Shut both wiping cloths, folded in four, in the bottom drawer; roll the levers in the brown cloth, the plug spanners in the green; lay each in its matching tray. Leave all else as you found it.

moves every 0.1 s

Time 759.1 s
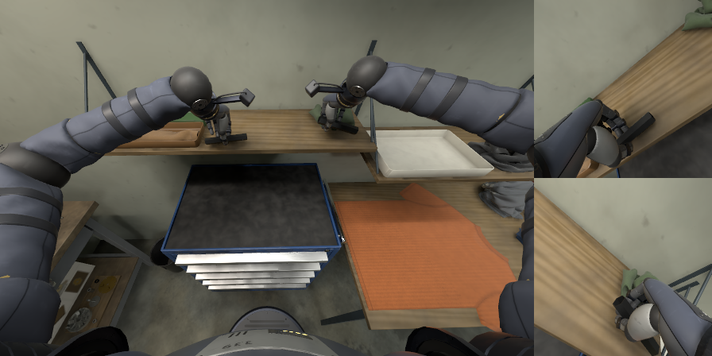C548 R542578376505600507497493600000t515539622i520553624m504553623r487557621l473558608e603536297 L462581366500600503500503400015t514470624i521440625m504440625r487442621l472443609e391553304 E500549

R491485472506495500500 L500498498501500500500
R489492464506496500500e514496486 L498495495502500500500
R488499459504497500500e512496487 L495491490503501500500
R488504457503498499500 L491490484504502500500
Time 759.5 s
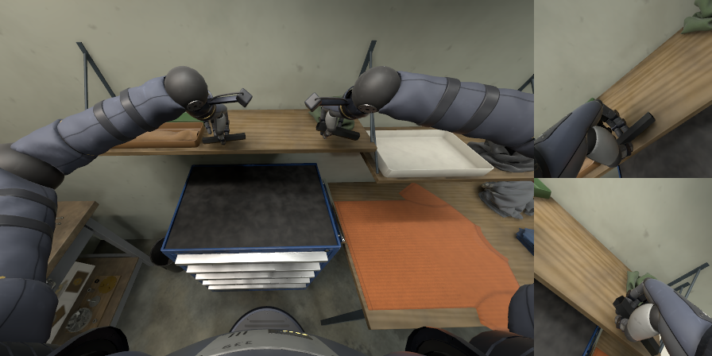C548 R537575361504599516492485598000t515539622i520553624m504553623r487557621l473558608e608534292 L461578363500600507499507400015t514470624i521440625m504440625r487442621l472443609e389553303 E500549

R487506458503498499500 L487492479505503500500
R485510461502497500500t499511497m500497499r501497498 L485498475505503500500
R483515466501497500500 L484504472504502499500
R482524475500497499500 L484508471503502499500
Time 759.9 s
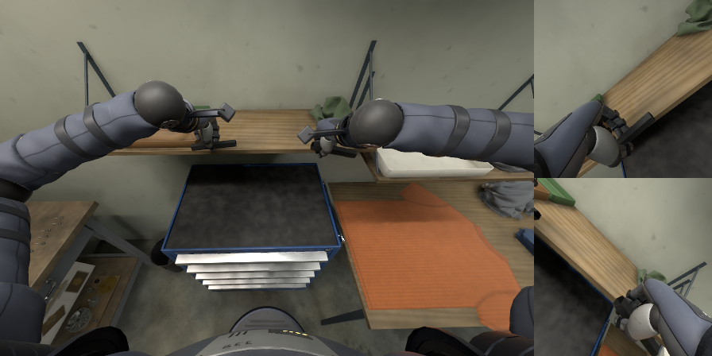C548 R530581346504598520488481597000t515539623i520553624m504552623r488557620l473558608e611536290 L455578353501599514496514401015t514470624i521440625m504440625r487442621l472443609e380554296 E500549

R483534484498497499500e490508512 L484512473503502500500
R484539491497498499500 L484517478503503500500
R485541494497498499500 L483521483502503500500
R485542496 L483525488500502500500
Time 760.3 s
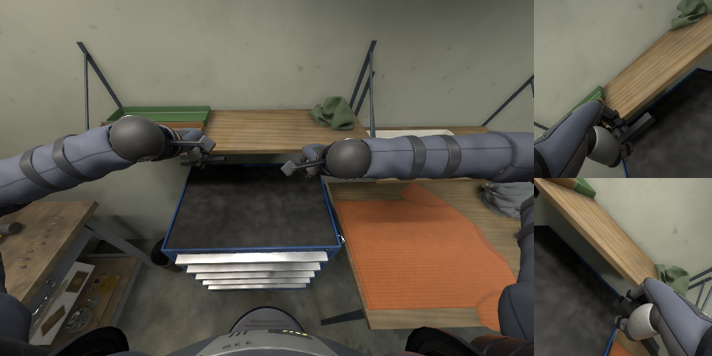C548 R524598341505599516484485598000t515539623i520553624m504552623r488557620l473558608e606542296 L447586344502598518492518402015t514470624i521440625m504440625r487442621l472443609e370557284 E500549

R486541498498499500500t500512495i500494498m501497498r500498499l500499500 L485528492499502500500e486506477
R485540500497499499500 L488530494498502500500e489504481
R484540501497499499500 L490531496
R484540502498499499500t499510497r500497499l501498500e482521513 L492532498499501500500t500478492i500512496r501505498
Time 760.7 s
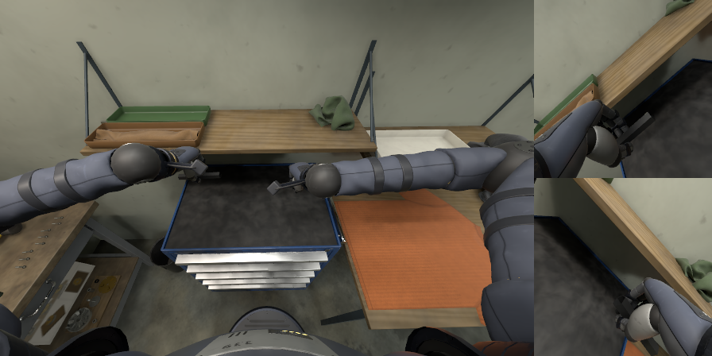C548 R517615342506599512483489598000t515540622i521553624m505552622r488558620l472558609e599552302 L442599342502599516490516402015t514470624i521440625m504440625r487442621l472443609e365560275 E500549

R485539503498499499500e480519512 L494532499498501500500
R485540503497499499500e482520510 L497532498498501501500
R485541504497499500500e482523508 L499532499498501501500
R486541505498499500500t499512496i500493498m500496498l501498499e480523507 L500533500498500500500
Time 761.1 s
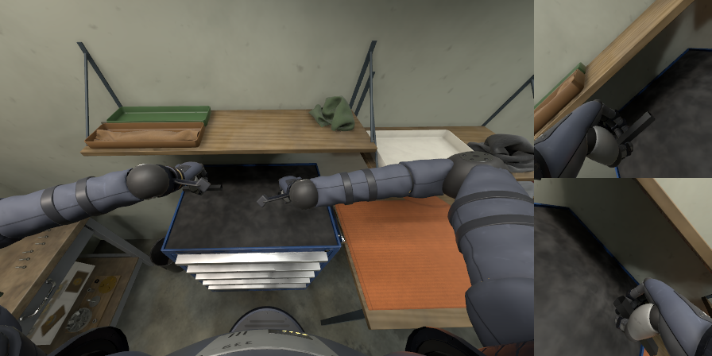C548 R510633343507599508481493598000t515539623i521553624m505552622r488557621l473557609e590561307 L441613341502599513488513402015t514469624i521440625m504439625r488442621l472443609e365564273 E500549

R486540506498500499500e479522507 L500534500498500500500
R485539506498500499500e478522506 L500534501498500500500
R486539506497500499500e479522504 L499534502498500500500
R489536506e482522501 L500533503498500500500
